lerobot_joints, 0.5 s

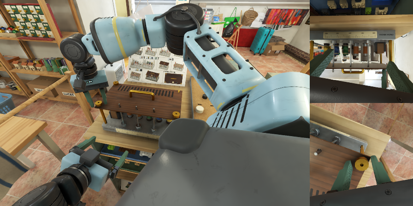R joints -38 143 59 84 113 -80 71, 569 -266 1006, -2 0 -100, 55 84 -1, 39. L joints 105 15 -99 116 -157 39 -130, 411 -170 955, 33 -83 -45, 94 26 20, 110. Torso joints 418. Base. Head -55 40. Camera 157 -70 1335, 44 -63 -64, -82 -57 0
{"right_j1.pos": -38.2, "right_j2.pos": 142.7, "right_j3.pos": 59.0, "right_j4.pos": 83.7, "right_j5.pos": 113.1, "right_j6.pos": -80.0, "right_j7.pos": 71.5, "right_grip.pos": 36, "left_j1.pos": 104.9, "left_j2.pos": 14.5, "left_j3.pos": -98.8, "left_j4.pos": 116.1, "left_j5.pos": -157.4, "left_j6.pos": 39.2, "left_j7.pos": -129.9, "left_grip.pos": 100, "t1.pos": 418.0, "forward.pos": 0.0, "left.pos": 0.0, "turn_left.pos": 0.0, "pan.pos": -55.0, "tilt.pos": 39.9}

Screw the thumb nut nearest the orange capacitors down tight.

{"right_j1.pos": -39.1, "right_j2.pos": 142.4, "right_j3.pos": 60.6, "right_j4.pos": 83.9, "right_j5.pos": 111.6, "right_j6.pos": -80.9, "right_j7.pos": 49.6, "right_grip.pos": 36, "left_j1.pos": 104.9, "left_j2.pos": 14.5, "left_j3.pos": -98.8, "left_j4.pos": 116.1, "left_j5.pos": -157.4, "left_j6.pos": 39.2, "left_j7.pos": -129.9, "left_grip.pos": 100, "t1.pos": 418.0, "forward.pos": 0.1, "left.pos": 0.0, "turn_left.pos": 0.0, "pan.pos": -54.9, "tilt.pos": 39.9}
